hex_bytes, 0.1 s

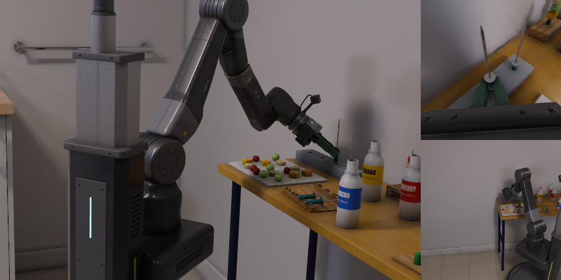R 383 470 1968, 78 59 -22, -27 0 -96, 11. Base. Camera 1352, 1 22 98, 100 -4 0

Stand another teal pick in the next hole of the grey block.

80A7FE80E800800800EFD800800800
